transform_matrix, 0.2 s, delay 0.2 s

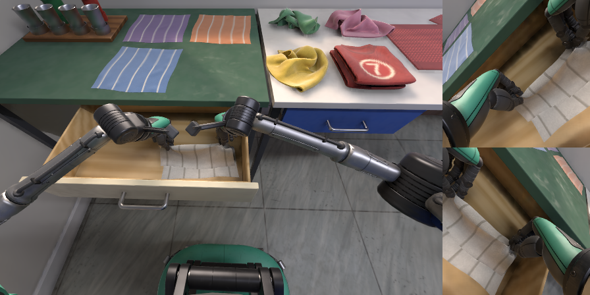R 508 13 688, -9 -1 -100, 96 28 -9, 0, tips 15 41 125, 24 50 126, 4 49 126, -13 48 121, -28 49 109. L 489 191 686, -9 0 -100, -99 13 9, 0, tips 16 -38 125, 24 -52 126, 3 -51 127, -13 -47 122, -27 -49 110. Base. Camera 198 3 1152, 52 3 -85, 4 -100 -1
right matrix: -0.279 0.956 -0.094 0.508 0.960 0.279 -0.011 0.013 0.016 -0.094 -0.995 0.688; gripper: 0.000; thumb: 0.015 0.041 0.125; index: 0.024 0.050 0.126; middle: 0.004 0.049 0.126; ring: -0.013 0.048 0.121; little: -0.028 0.049 0.109
left matrix: -0.126 -0.988 -0.093 0.489 -0.992 0.127 -0.003 0.191 0.014 0.092 -0.996 0.686; gripper: 0.000; thumb: 0.016 -0.038 0.125; index: 0.024 -0.052 0.126; middle: 0.003 -0.051 0.127; ring: -0.013 -0.047 0.122; little: -0.027 -0.049 0.110
base: 0.000 0.000 0.000

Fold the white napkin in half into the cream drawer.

right matrix: -0.249 0.956 -0.157 0.500 0.968 0.251 -0.010 0.013 0.030 -0.155 -0.988 0.702; thumb: 0.017 0.065 0.113; index: 0.019 0.036 0.119; middle: 0.005 0.041 0.122; ring: -0.013 0.047 0.121
left matrix: -0.155 -0.976 -0.155 0.483 -0.988 0.157 -0.002 0.191 0.026 0.153 -0.988 0.700; thumb: 0.018 -0.066 0.113; index: 0.020 -0.037 0.120; middle: 0.005 -0.041 0.122
